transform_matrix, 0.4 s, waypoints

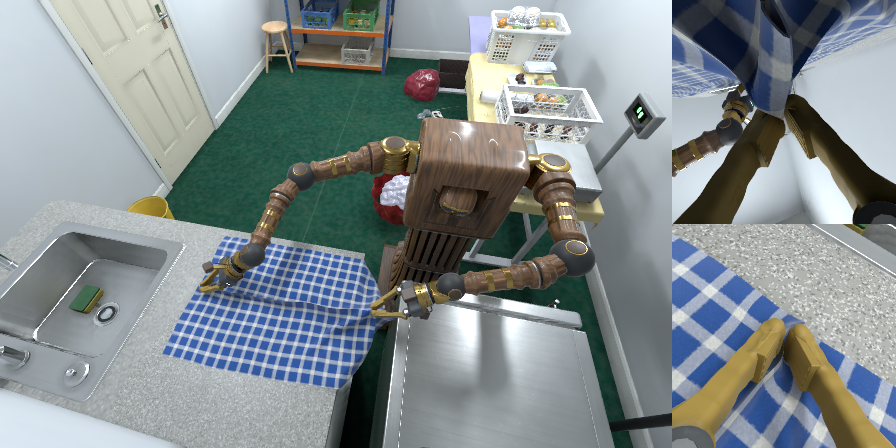R 563 -747 929, 40 -75 -53, -89 -44 -4, 2. L 544 -213 977, 34 -86 -38, 93 37 0, 2. Camera 876 -213 1796, -58 -17 -79, -23 97 -4
right matrix: 0.207 -0.895 0.396 0.563 -0.492 -0.445 -0.749 -0.747 0.846 -0.040 -0.532 0.929; gripper: 0.002
left matrix: -0.135 0.929 0.345 0.544 0.350 0.370 -0.860 -0.213 -0.927 0.005 -0.375 0.977; gripper: 0.002

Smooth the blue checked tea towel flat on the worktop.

right matrix: 0.216 -0.872 0.439 0.557 -0.404 -0.489 -0.773 -0.764 0.889 -0.010 -0.458 0.998; gripper: 0.000
left matrix: -0.137 0.932 0.336 0.552 0.350 0.363 -0.864 -0.220 -0.927 0.000 -0.375 1.012; gripper: 0.000
